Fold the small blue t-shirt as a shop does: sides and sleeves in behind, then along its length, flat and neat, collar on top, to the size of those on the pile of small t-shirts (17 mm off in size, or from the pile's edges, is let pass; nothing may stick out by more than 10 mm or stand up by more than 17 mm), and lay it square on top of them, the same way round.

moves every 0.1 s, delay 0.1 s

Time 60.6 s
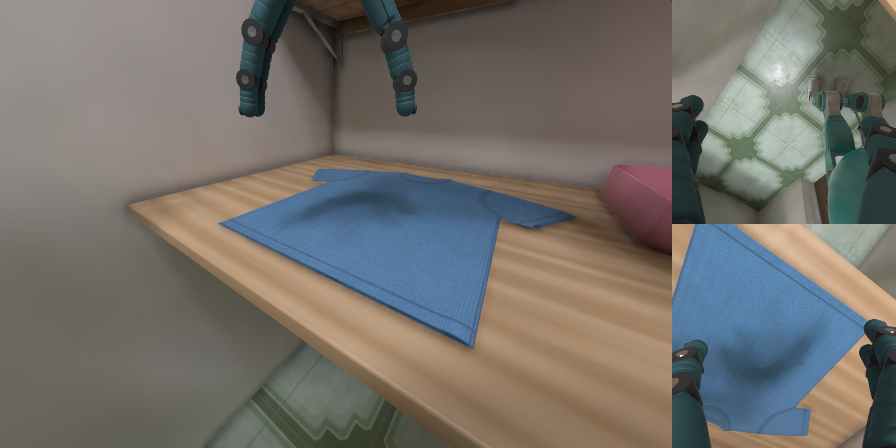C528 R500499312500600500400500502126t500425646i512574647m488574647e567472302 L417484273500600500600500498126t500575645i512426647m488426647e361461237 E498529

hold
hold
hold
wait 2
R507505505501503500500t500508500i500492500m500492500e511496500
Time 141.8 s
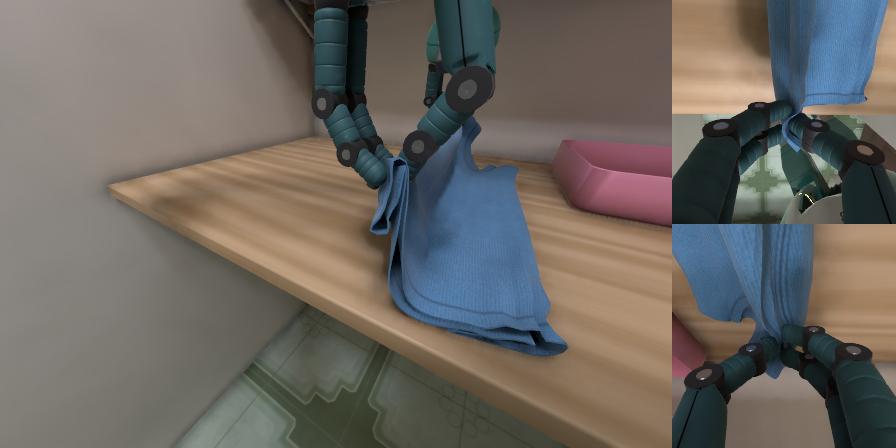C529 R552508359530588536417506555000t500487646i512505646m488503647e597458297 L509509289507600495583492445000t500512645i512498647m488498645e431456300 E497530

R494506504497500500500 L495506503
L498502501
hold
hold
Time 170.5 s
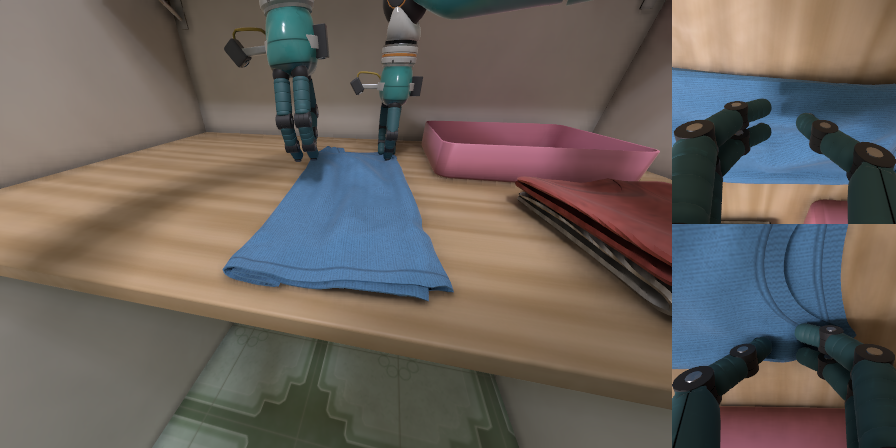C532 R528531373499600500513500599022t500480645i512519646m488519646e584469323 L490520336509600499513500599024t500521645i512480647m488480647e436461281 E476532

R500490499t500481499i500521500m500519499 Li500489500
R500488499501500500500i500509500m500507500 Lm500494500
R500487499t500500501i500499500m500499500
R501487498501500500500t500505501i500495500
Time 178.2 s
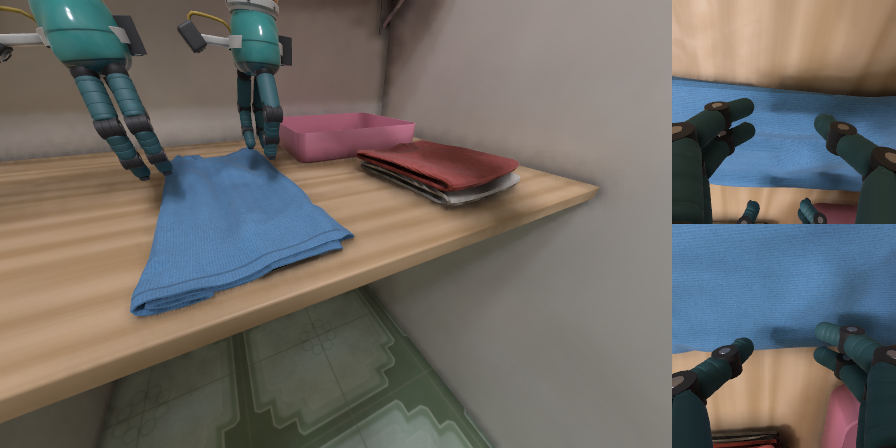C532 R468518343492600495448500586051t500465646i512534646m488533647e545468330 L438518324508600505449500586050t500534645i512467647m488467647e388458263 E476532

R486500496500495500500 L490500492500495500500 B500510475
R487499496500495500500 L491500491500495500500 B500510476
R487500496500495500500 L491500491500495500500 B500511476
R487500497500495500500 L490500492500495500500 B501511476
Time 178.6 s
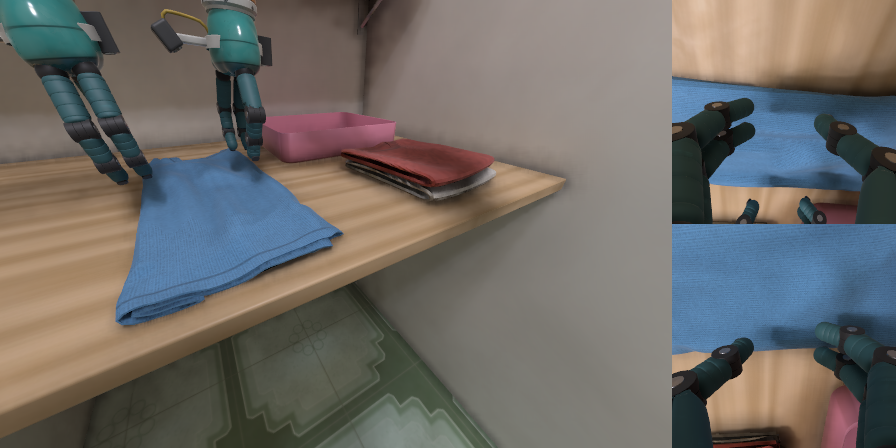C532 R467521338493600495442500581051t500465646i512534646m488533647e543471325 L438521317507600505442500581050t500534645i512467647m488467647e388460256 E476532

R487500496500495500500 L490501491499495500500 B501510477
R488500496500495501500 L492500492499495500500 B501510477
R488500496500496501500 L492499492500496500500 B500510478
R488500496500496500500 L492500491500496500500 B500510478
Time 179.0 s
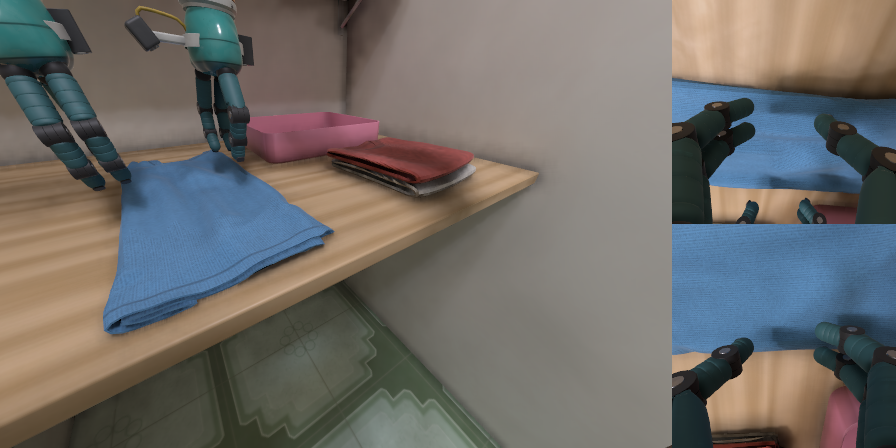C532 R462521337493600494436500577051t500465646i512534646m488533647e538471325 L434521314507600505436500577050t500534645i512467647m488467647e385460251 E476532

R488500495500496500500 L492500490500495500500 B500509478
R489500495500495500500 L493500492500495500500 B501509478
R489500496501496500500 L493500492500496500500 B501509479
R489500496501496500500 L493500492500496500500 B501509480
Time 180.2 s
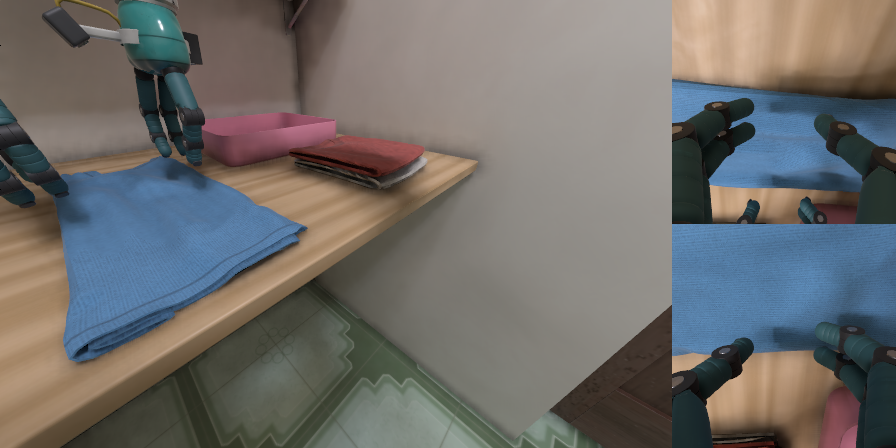C532 R445521331494600493423500564051t500465646i512534646m488533647e521470321 L423521304506600507423500564050t500534645i512467647m488467647e374458240 E476532

R493500496500497500500 L496500493500497500500e496495492 B500506485
R493500496500497500500 L496500493500497500500 B500506485
R494500496500497500500 L496500494500497500500 B500506486
R494500496500497500500 L497500494500497500500 B501506487
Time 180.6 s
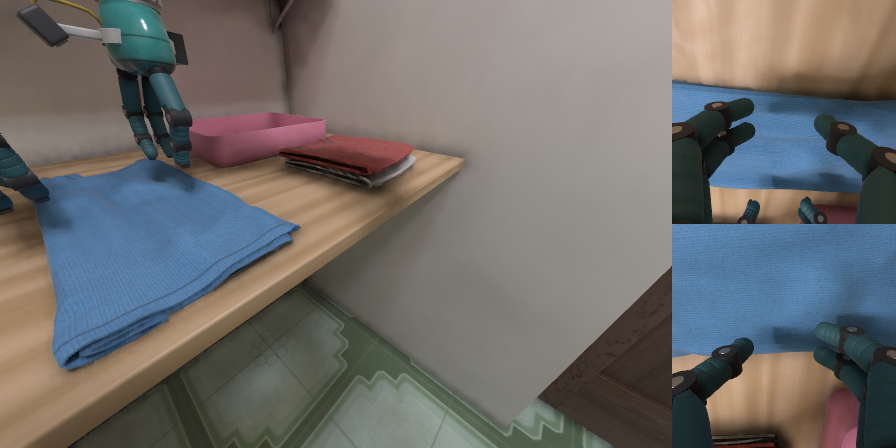C532 R442520329495600493420500560051t500465646i512534646m488533647e518469320 L421521300505600507420500560050t500534645i512467647m488467647e373457237 E476532

R494500496 L497500494500498500500 B501505488
R495500497500498500500 L497500495500498500500 B500505489
R496500497500498500500 L497500496500498500500 B500505490
R496500496500498500500 L498500496500498500500 B500504491
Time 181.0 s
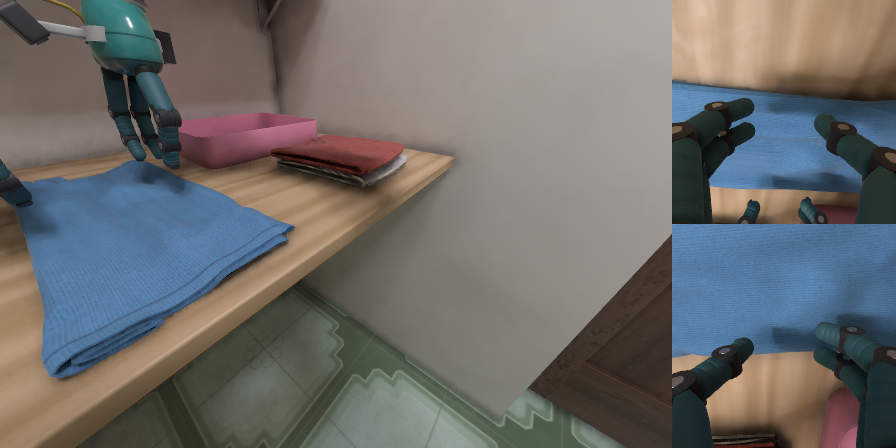C532 R439520327495600492418500557051t500465646i512534646m488533647e515468319 L419521298505600508418500557050t500534645i512467647m488467647e372456234 E476532

R495500497500498500500 L498500496500498500500 B500504491
R496500498500498500500 L498500496499498500500 B500504492
R497500498 L498500496 B500503493
R497500498500499500500 L498500497500499500500 B500502494
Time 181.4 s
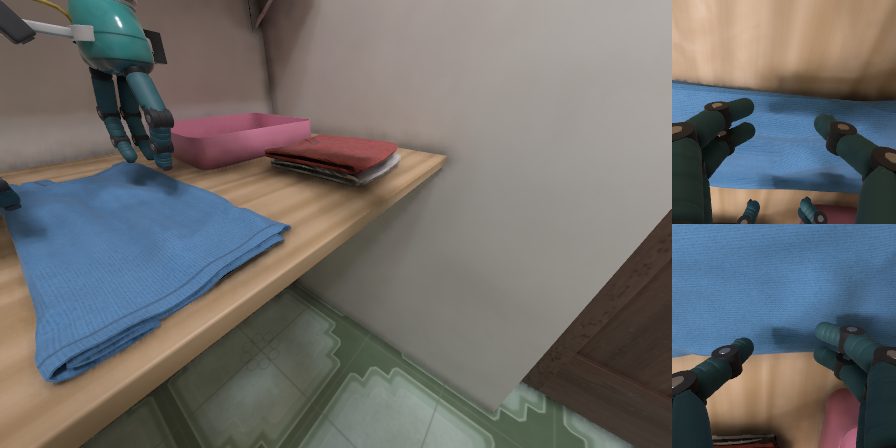C532 R437520326495600492416500554051t500465646i512534646m488533647e513468318 L418521296505600507416500554050t500534645i512467647m488467647e371456232 E476532

R498500498 L499500498 B500502494
R498500498500499500500 L499500498500499500500 B500502495
L499500498 B500502496
R499500499500499500500 L499500499500499500500 B500502497
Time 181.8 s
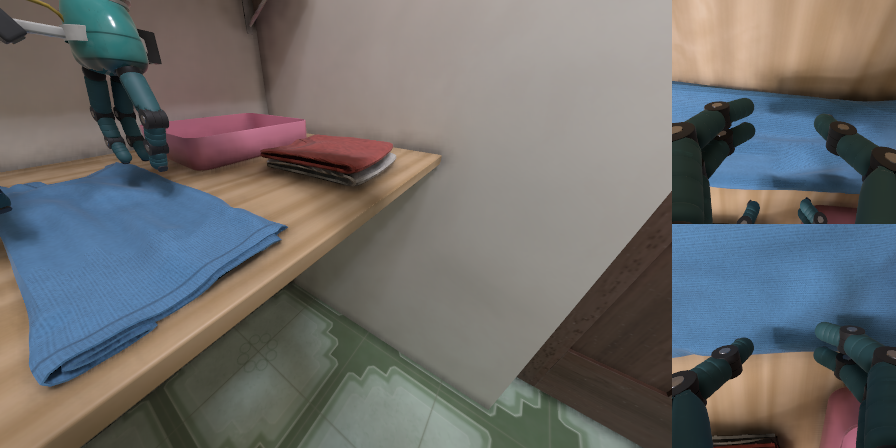C531 R440520324495600492415500553051t500465646i512534646m488533647e516468316 L421521294505600507415500553050t500534645i512467647m488467647e375456230 E476532

R499500499 L500500499
B500500499
hold
L500500500
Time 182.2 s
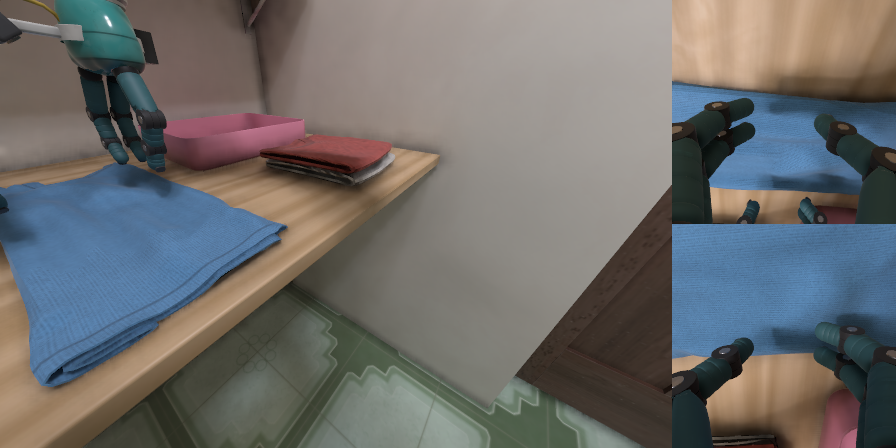C531 R440520324496600492415500552051t500465646i512534646m488533647e516468316 L421521293505600507415500552050t500534645i512467647m488467647e375456229 E476532

hold
hold
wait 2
E512499
E538495
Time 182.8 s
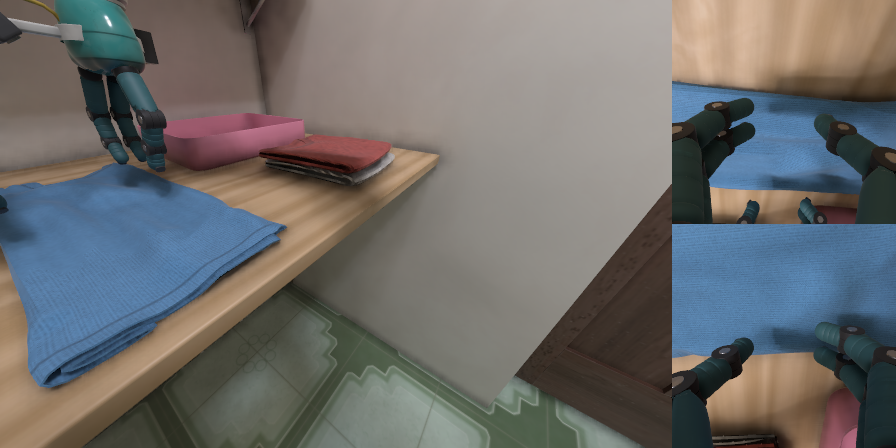C531 R439520324495600492415500552051t500465646i512534646m488533647e516468316 L421521293505600507415500552050t500534645i512467647m488467647e375456229 E476532

E569490
E588486
E587486
E563490
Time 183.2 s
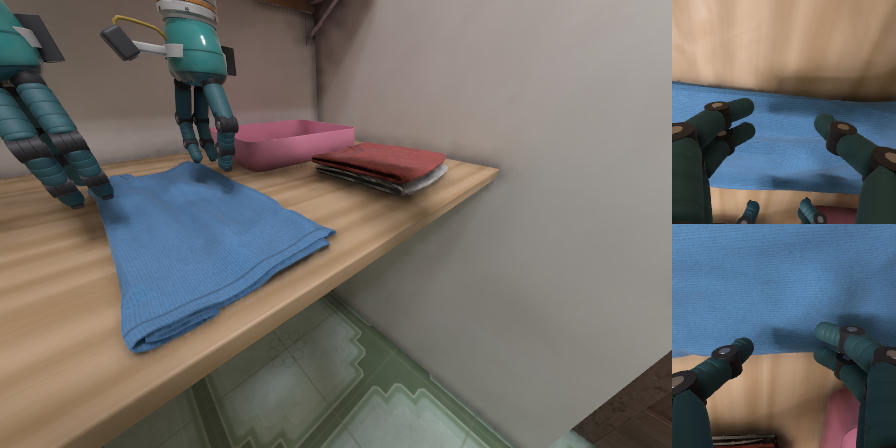C530 R456519335494600493426500567051t500465646i512534646m488533647e529466314 L432519309506600506425500567050t500534645i512467647m488467647e375454254 E489530

hold
hold
hold
hold
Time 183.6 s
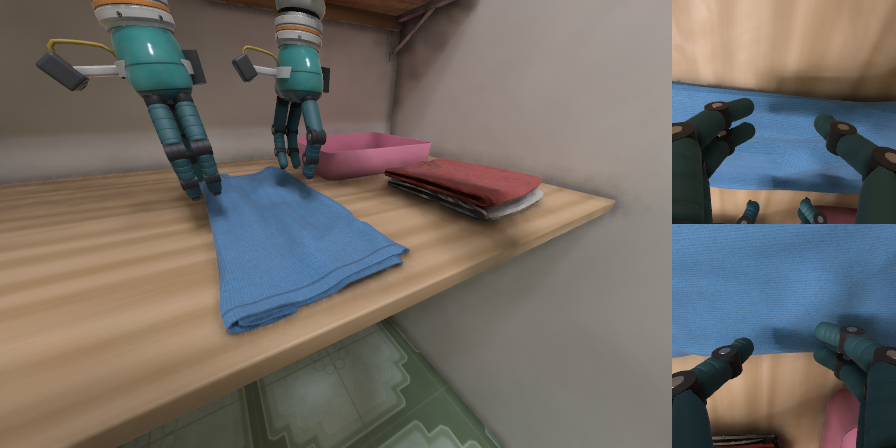C528 R488522343493600495446500584051t500465646i512534646m488533647e553470304 L458522324507600505446500584050t500534645i512467647m488467647e388457287 E502528

hold
hold
R502502499 L502501500
R504503497 L504503501500501500500
R505505497501501500500 L504505501
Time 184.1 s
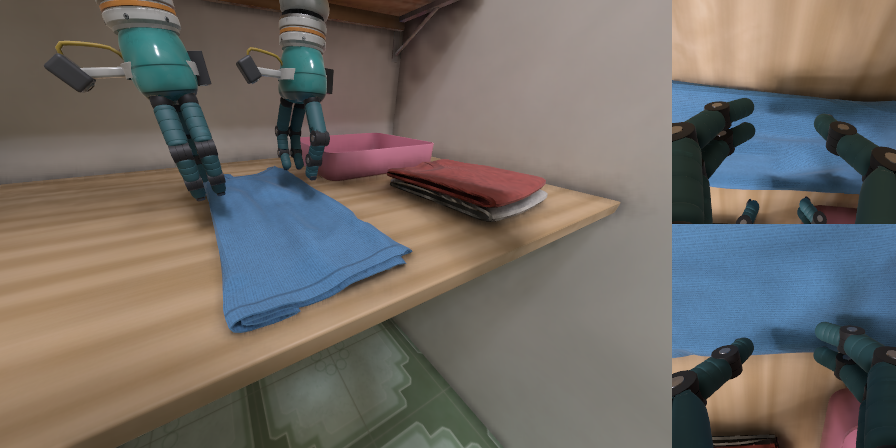C527 R489522343492600495447500585051t500465646i512534646m488533647e554470303 L459522325507600505447500585050t500534645i512467647m488467647e389457288 E502528

R506507497 L504506501499501499500
R506508497500501501500 L504506501499501499500
R505508498500501501500 L504507501499501500500
R503508499501501501500 L504508500499502500500
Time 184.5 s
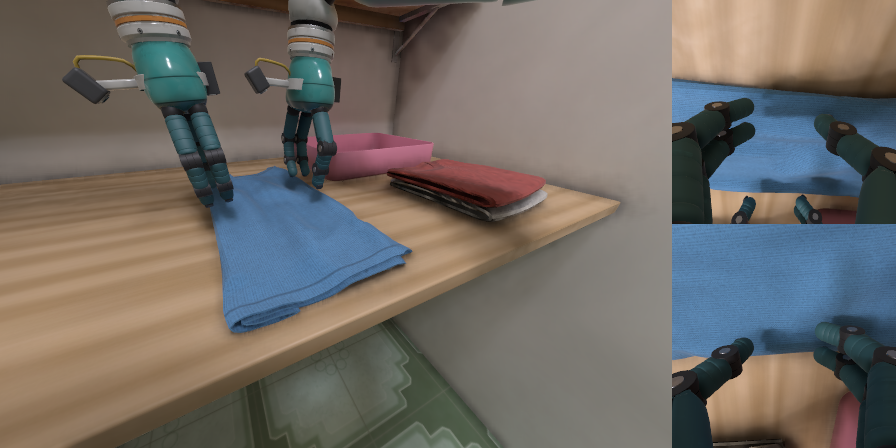C527 R492526342492600496448499585051t500465646i512534646m488533647e559473303 L462525325508600503448501585050t500534645i512467647m488467647e391459289 E502528

R503510499 L503510500
R502511500500501500500 L501510500
R501511501 L500510500
R500510500 L500511500
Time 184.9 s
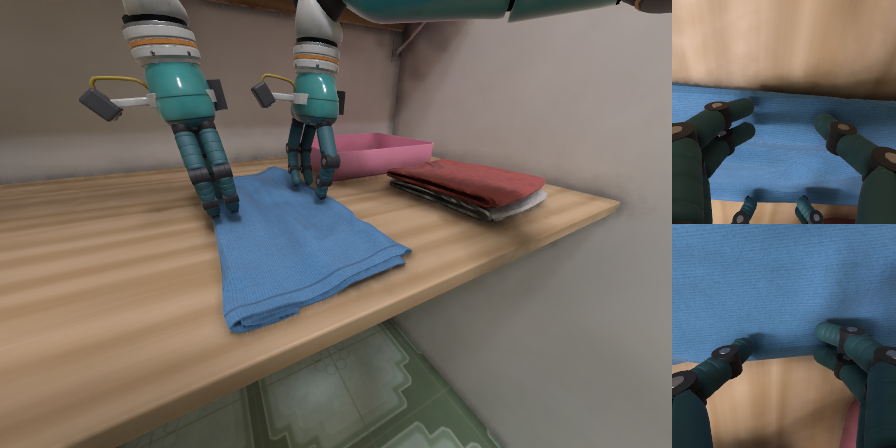C527 R493530342491600497449498586051t500465646i512534646m488533647e560475303 L462529325508600503449502586050t500534645i512467647m488467647e391461290 E502528

R500509499 L500510500
R500508500 L500509500
R500507501 L500507500
R501505501 L500504500
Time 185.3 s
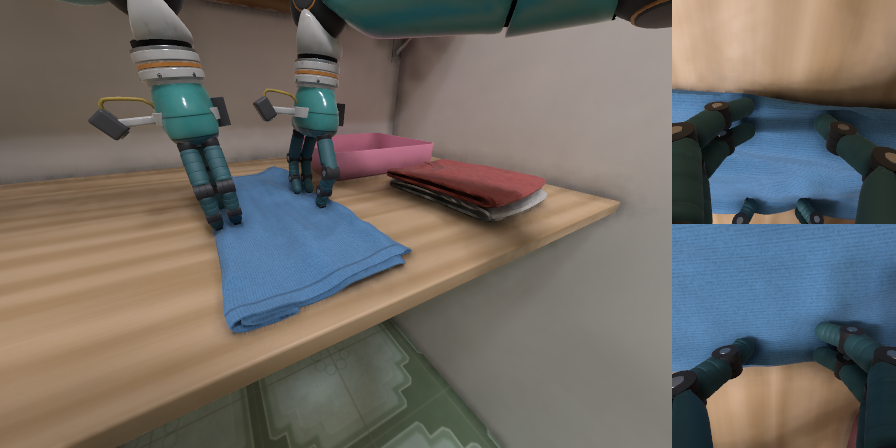C527 R493533342491600497449498586051t500466646i512534646m488533646e560477303 L462533325508600503449502586050t500534645i512467647m488467647e392463290 E502528

hold
L500503500m500499500
hold
Li500499500
Rm500501501 Lt500499501
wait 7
Li500500501m500499500
hold
Rt500503500i500497500m500497500 Lt500496500i500503501m500503500
Rt500505500i500495500m500495500 Lt500494500i500505500m500505500
Li500506500
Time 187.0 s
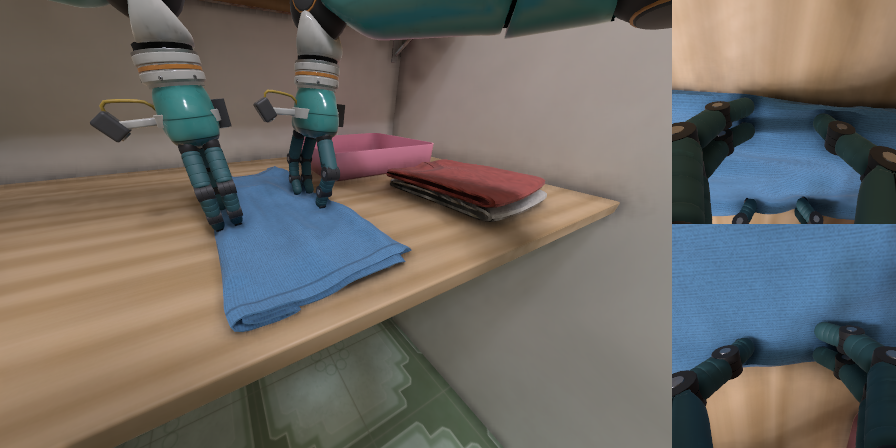C529 R490533340491600497448498585048t500467645i512532646m488532647e558477302 L460534323508600503448501585047t500532646i512468647m488469647e389464287 E502528

Rt500505500i500495500m500495500 Lt500494500i500506500m500505500
Rt500505500i500495500m500495500 Lt500494500i500506500m500505500
Rt500505500i500495500m500495500 Lt500494500i500506500m500505500
Rt500505500i500495500m500495500 Lt500494500i500506500m500505500
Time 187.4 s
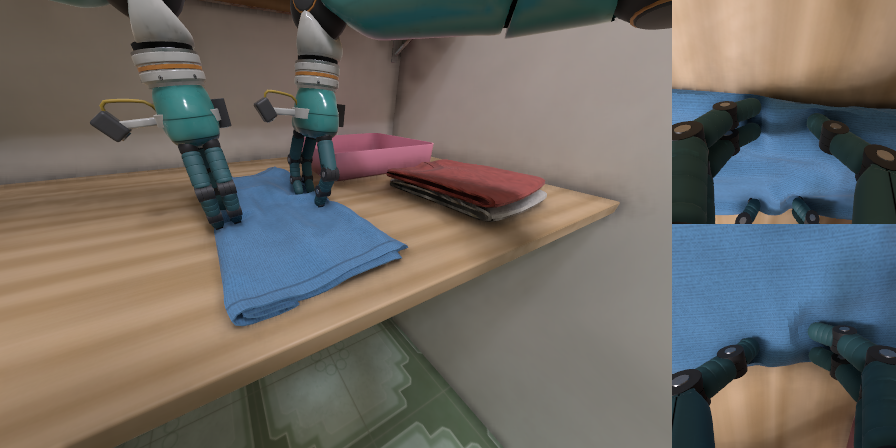C527 R493533342491600497449498586040t500471645i512527647m488529647e560477303 L462533325508600503449501586037t500528646i512474647m488473647e392464291 E502528

Rt500505500i500495500m500495500 Lt500494500i500506500m500505500
Rt500505500i500495500m500495500 Lt500494500i500506500m500505500
Rt500505500i500495500m500495500 Lt500494500i500506500m500505500
Rt500505500i500495500m500495500 Lt500494500i500506500m500505500
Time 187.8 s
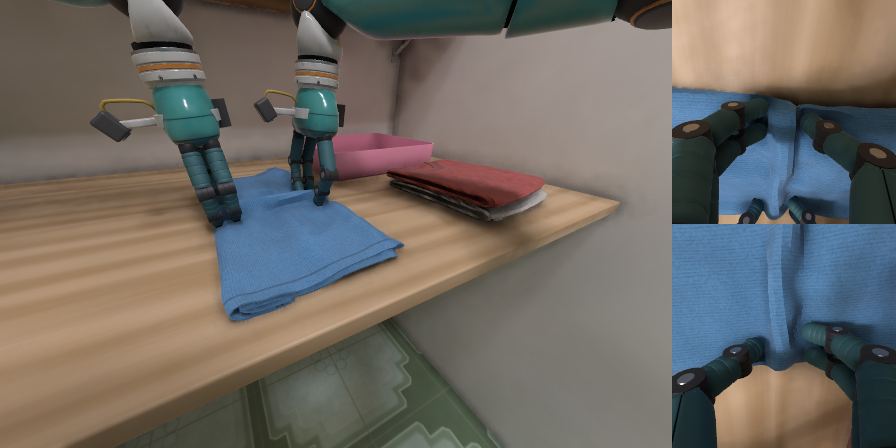C527 R493533342491600497449498586029t500476645i512521647m488524646e560477303 L462533325508600503449501586024t500521646i512481647m488479647e392464291 E502528

Rt500505500i500495500 Lt500494500i500506500m500505500
Rt500505500i500495500m500496500 Lt500494500i500506500m500505500
Rt500505500i500495500m500496500 Lt500494500i500507500m500505500
Rt500505500i500495500m500496500 Lt500494500i500507499m500505500
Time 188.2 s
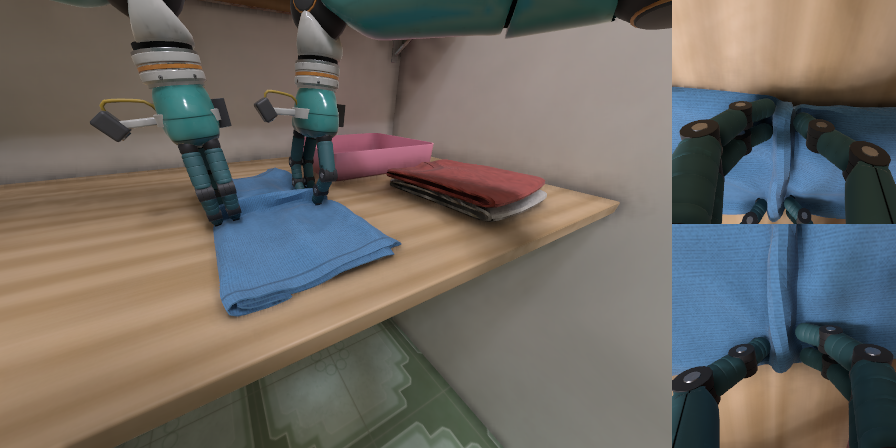C529 R490533340491600497448498585022t500480645i512517647m488520646e558477302 L460533323508600503448501585014t500516646i512485647m488484647e389464287 E502528

Rt500505500i500495500m500496501 Lt500494500i500507499m500505500
Rt500505500i500494500m500496501 Lt500494500i500507500m500506500
Rt500505500i500494499m500496500 Lt500499500i500506500m500506500
Rt500505500i500493499m500495500 Lt500500499i500507499m500507499
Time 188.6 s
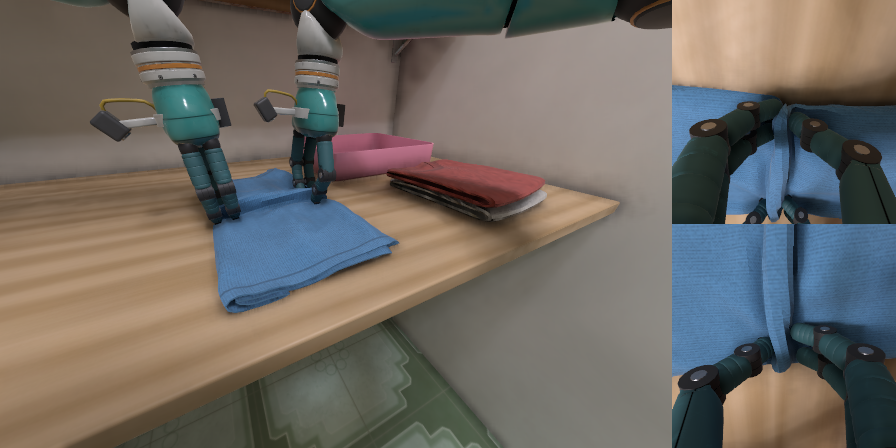C527 R493533342491600497449498586014t500485646i512513647m488517647e560477303 L462533325508600503449501586006t500512647i512490648m488488647e392464291 E502528

Rt500506500i500493500m500495500 Li500509499m500508499
Rt500506500i500494500m500495500 Lm500508499
R500505500t500501500i500494500m500495500 Li500503498m500507499
Rt500500499i500492499m500494500 Lt500498499m500508499
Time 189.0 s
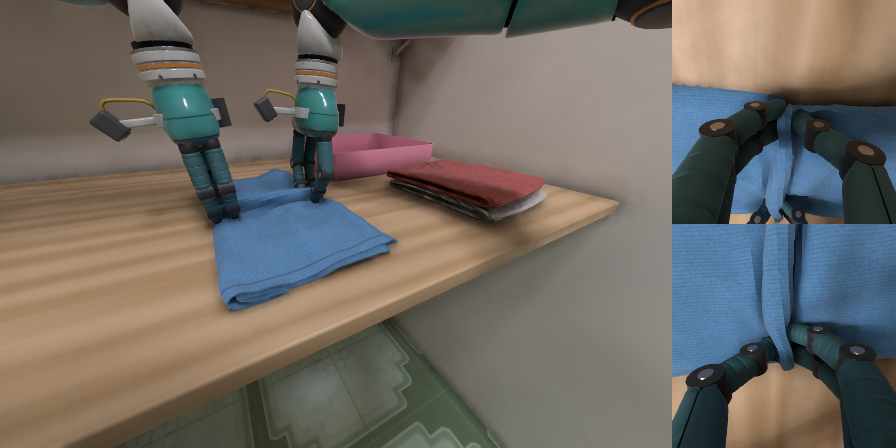C529 R490533340491600497448498585007t500488646i512509648m488514647e558477302 L460533322508600503448502585004t500515646i512495648m488492648e389464287 E502528

Ri500497499m500494500 Lt500495498i500506497m500505498
Ri500498498m500493499 Lt500490496i500511496m500508496
Rm500493499 Lt500485494i500514495m500511494
Rt500505498i500493497m500496498 Li500514494m500512494
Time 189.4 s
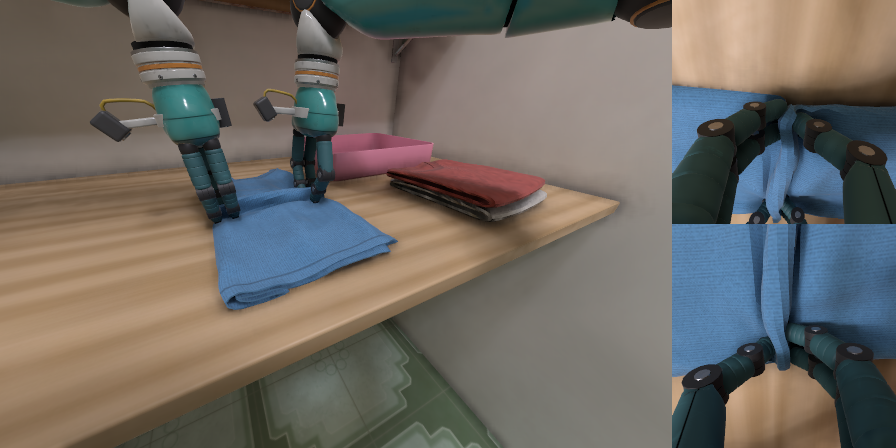C527 R492533342491600497449498586006t500486646i512508648m488510647e560477303 L463533325509600503449502586003t500514646i512495647m488494648e392464291 E502528

Rt500510496i500489496m500494497
Rt500514494i500486495m500491495
Rt500514494m500490496
hold
Ri500487494
R501504500 L499503500
L499502500
R501502500 L499501501
R501500499 L500499501
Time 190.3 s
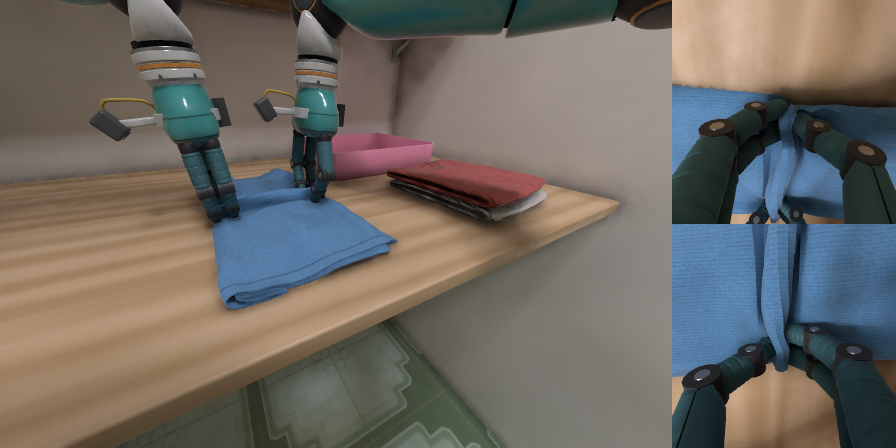C527 R493533342491600497449498586003t500487645i512506647m488508646e560477303 L462533325508600503449502586003t500514646i512495648m488494647e392464290 E502528

R501497499 L500496501
R501494499 L501494500
R500492499 L501492500501500500500
R501491499 L500491500
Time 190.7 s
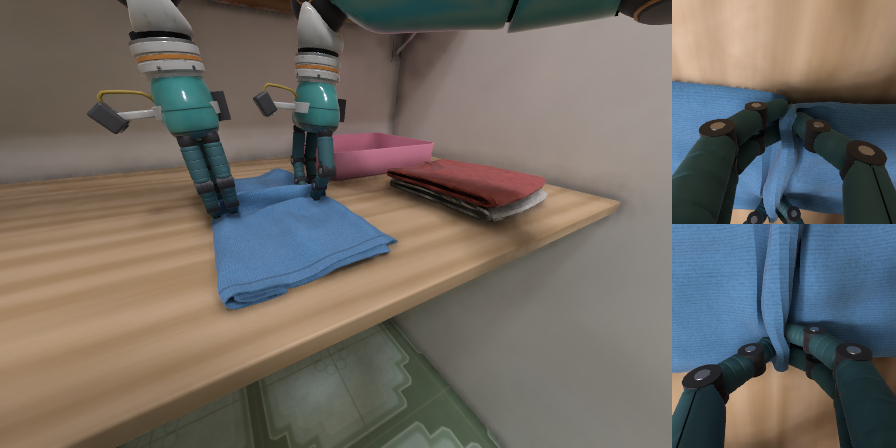C527 R493531341491600497449498586003t500487645i512506647m488508646e561476303 L463531325508600503449502586002t500514646i512496647m488494647e392463290 E502528

R501489499501500500500 L500489499501500501500
R500488499 L500488498502500502500
R500487499501500501500 L501488498
R499486499 L500487498502500501500
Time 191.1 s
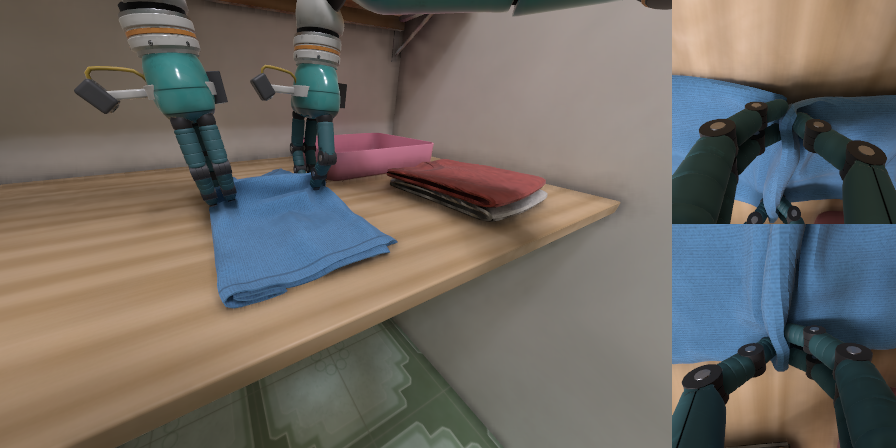C527 R493526341491600498449497586003t500487645i512506647m488508646e561474303 L463526325507600505449499586002t500514646i512496647m488494647e392460290 E502528

R500485500 L500487498502500501500
R500485499501500500500 L500487499
R500487499e504490500 L501487499501499501500
R500489499 L502488499
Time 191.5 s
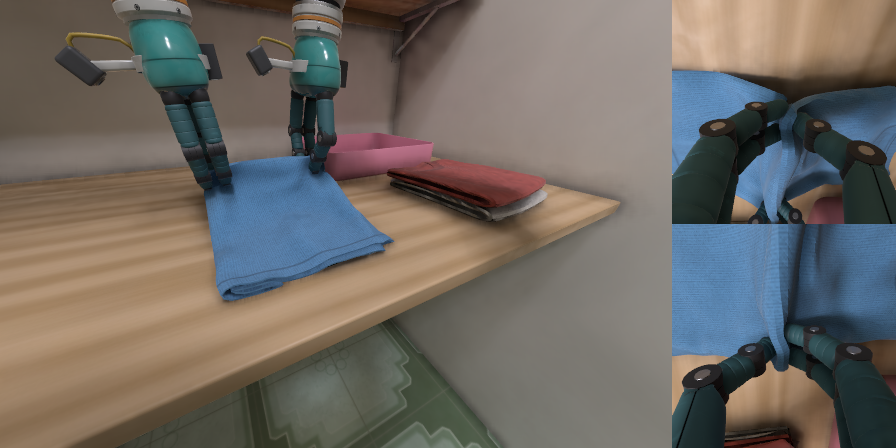C527 R493520341490600500449495586003t500487645i512506647m488508646e562471303 L463520324506600508449496586002t500514646i512496647m488494647e391458290 E502528

R500493499 L501493499
hold
hold
R500500500500500501500
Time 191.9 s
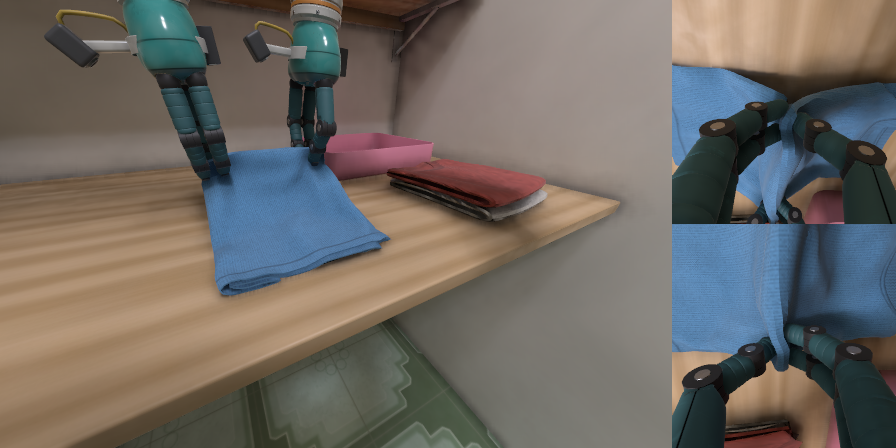C527 R493517340490600500449495586003t500487645i512506647m488508646e563468304 L463518324505600508449495586002t500514646i512496647m488494647e392456290 E502528

hold
R501500500500500500500
L500500500501500500500
R501498500501500500500 L500497500
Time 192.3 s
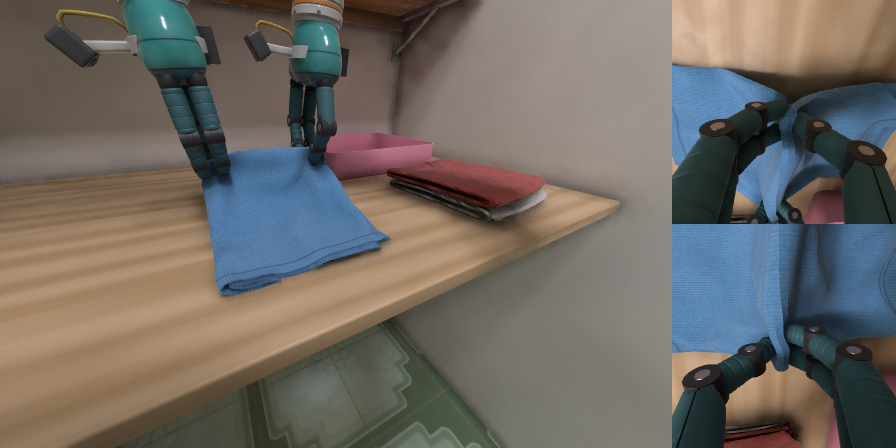C527 R493517340490599500449495586003t500487645i512506647m488508646e563469304 L463517324505599509449495586002t500514646i512496647m488494647e392456290 E502528

R501494499 L500493499501500501500
R501491499502500501500 L501490499502500501500e502491500
R501490499502500502500 L502489498502500501500
R501488498502500502500 L502488498502500502500
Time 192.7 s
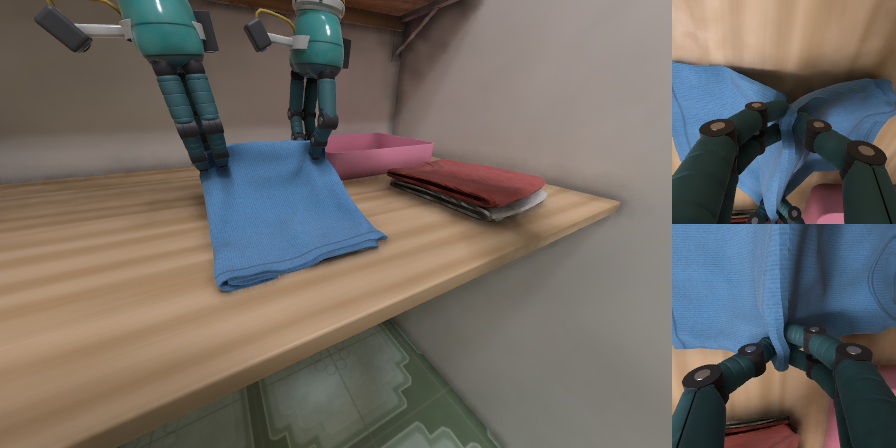C527 R494514340488599502450492586003t500487645i512506647m488508646e565467303 L463514323504599511449492586002t500514646i512496647m488494647e392453290 E502528

R500487498502500501500 L501487498503500502500
R500487499503501501500 L501486498503499502500
R500487500503501502500 L501485498503499502500
R500485500503500502500 L502484498503500502500
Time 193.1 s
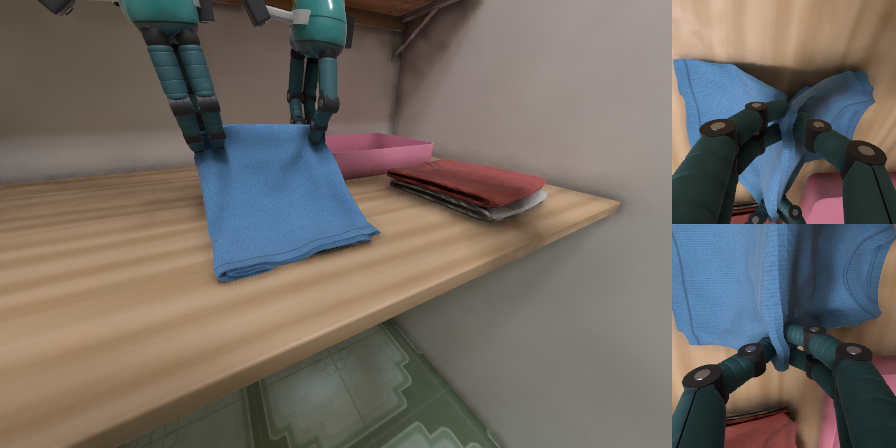C527 R494509340486599506451488586003t500487645i512506647m488508646e567466303 L464508323501599515449488585002t500514646i512496647m488494647e393451290 E502528

R501484499503500502500 L502483498503500502500
R502483498503500502500 L503483498503500502500
R503482498503500502500 L503483499503500502500
R503482498503500502500 L503483498503499502500
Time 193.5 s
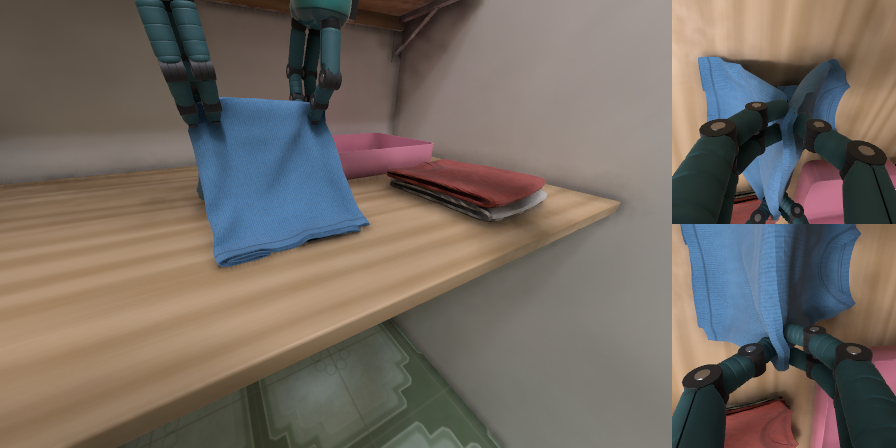C527 R494500339483598511451482585003t500487645i512506647m488508646e570462303 L465500322498598521449481584002t500515646i512496647m488495647e394447290 E502528

R503482498504500502500 L502482497503499502500
R503483498504500502500 L502483497504499502500
R503484499503500503500 L503483498504500502500
R503483499503500503500 L503483499503500503500
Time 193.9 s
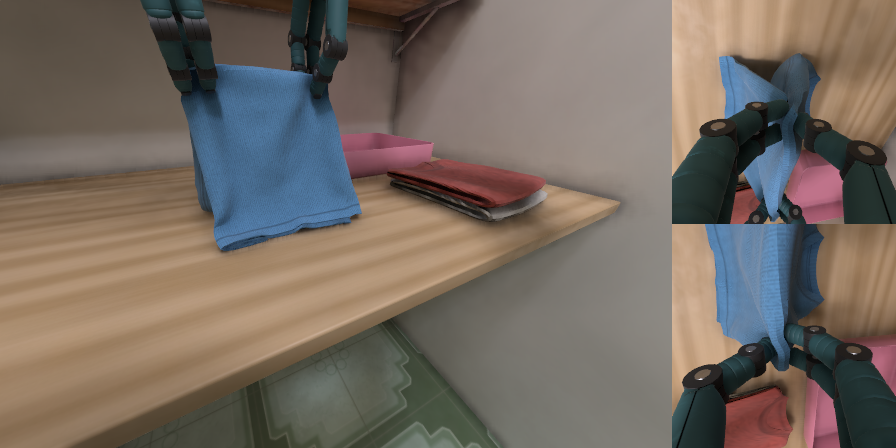C527 R495494339480597516452476584003t500487645i512506647m488508646e573460303 L466493321495597525449476582002t500515646i512496647m488495647e396444290 E502528

R503483498504500502500 L504482499503499502500
R503483499504500502500e507489498 L504483499504499502500
R504483500503500502500 L504483499504499502500
R505484500503500502500 L505484500504499502500
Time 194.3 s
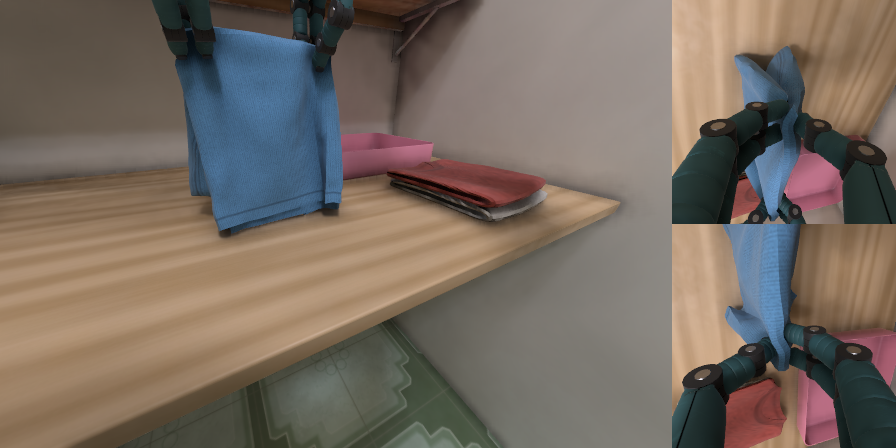C527 R497486338477595522453470583003t500488645i512506647m488508646e576456302 L467486321492595530449470580002t500515646i512496647m488495647e399440291 E502528

R505485499503500502500 L505486500503499502500e507489501
R505485499503500502500 L504486499503499502500
R505486500503500502500 L504487499503500502500
R504488500503500502500 L504488499503500502500
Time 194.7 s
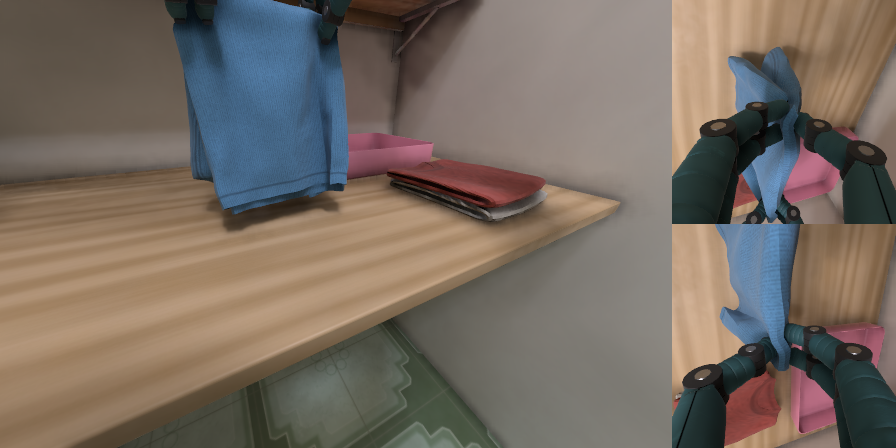C527 R499479338474593526454465581003t500488645i512506647m488508646e579453301 L469479321489593535449464578002t500515646i512496647m488495647e402435292 E502528

R502489500503500501500 L504489500502499502500e506488499
R502490500502500501500 L503489500502499501500e505487497
R503491500502500501500 L502490500502500501500t500484493e504487496
R502495500 L501494500
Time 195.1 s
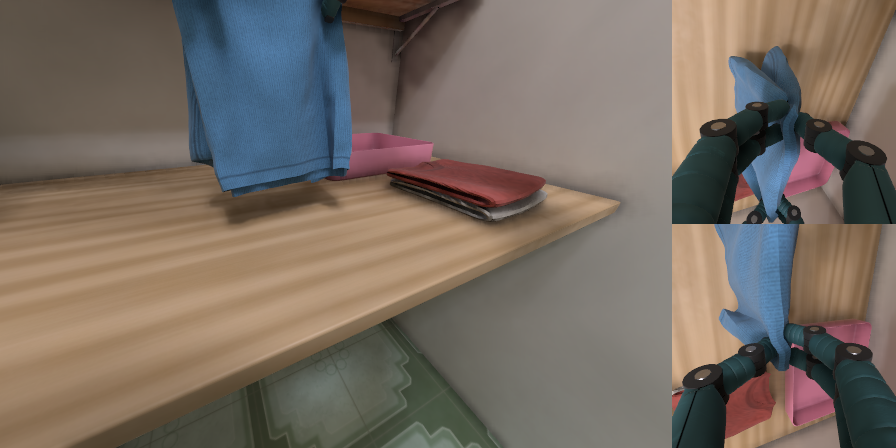C527 R500475338472591529455461580003t500488645i512506647m488508646e581452300 L471474321486591538449460577002t500515646i512496647m488495647e405431292 E502528

hold
hold
L500500500
hold
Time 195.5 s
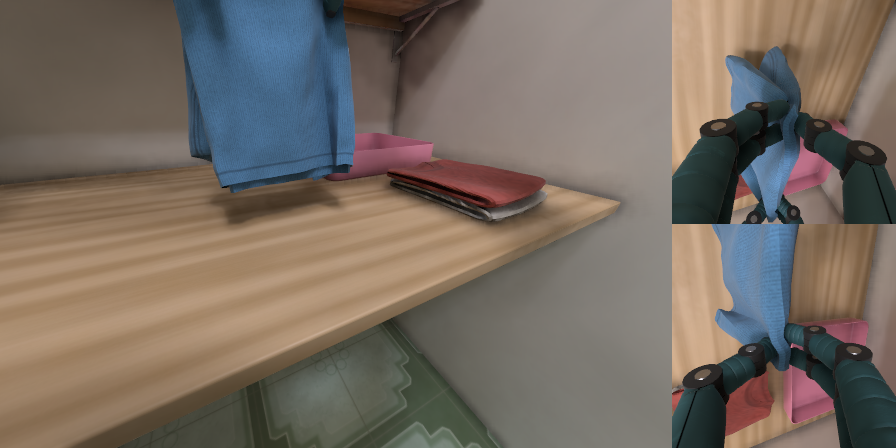C527 R500474338472591530455460580003t500488645i512506647m488508647e582451300 L471473321486591538450460576002t500515646i512496647m488495647e405429291 E502528

hold
hold
hold
hold
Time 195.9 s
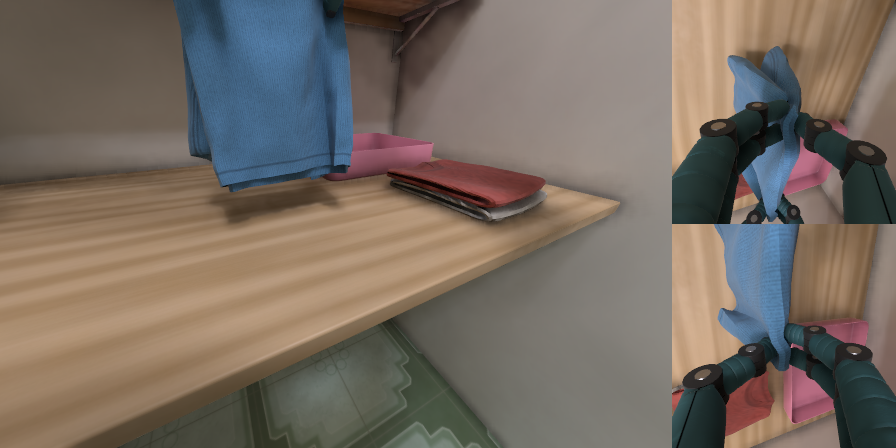C527 R500474338472591530455460580003t500488645i512506647m488508647e581451300 L471473321486591539450460576002t500515646i512496647m488495647e405429291 E502528

hold
hold
hold
hold
hold
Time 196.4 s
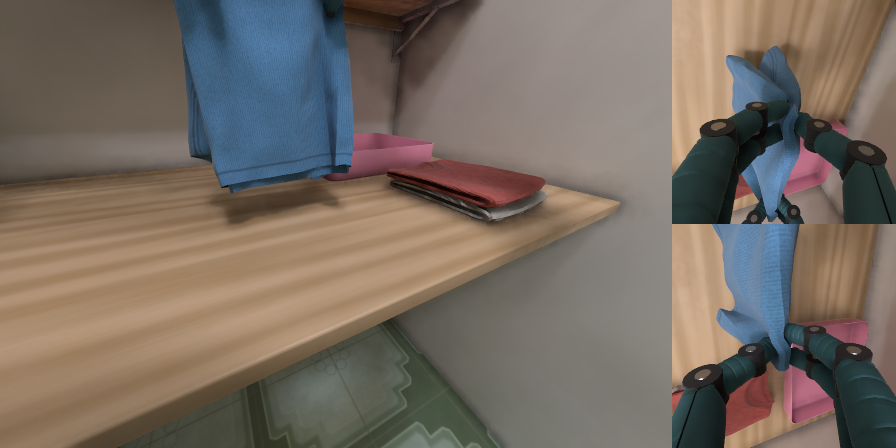C527 R500474338472591530455460580003t500488645i512506647m488508647e581451300 L471473321486591538450460577002t500515646i512496647m488495647e405429291 E502528

hold
hold
R505499503501500501500 L505500503501499501500
R510498505 L510499506502499501500
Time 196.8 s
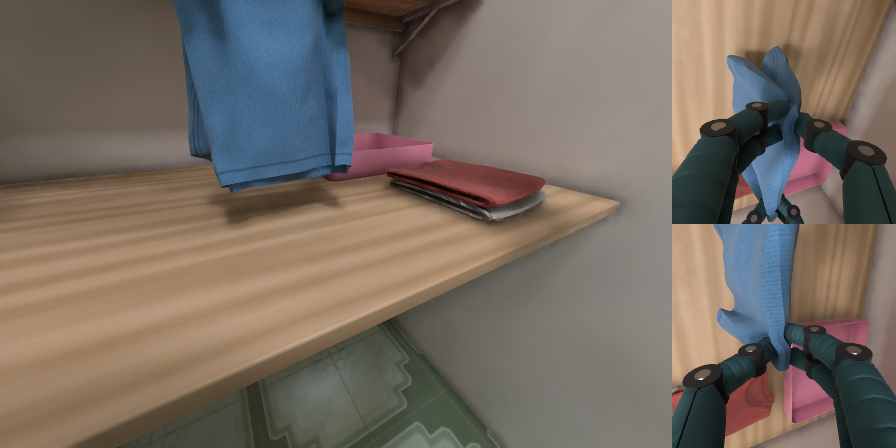C527 R500474338472591530455460580003t500488645i512506647m488508647e581451300 L471473321486591539449460576002t500515646i512496647m488495647e405429291 E502528

R513498507501500501500 L513498507
R513498509502500501500 L514498508502500501500
R514498509502500501500 L515498508502499501500e516492504
R516498509502500501500 L516499509502499501500e519486501
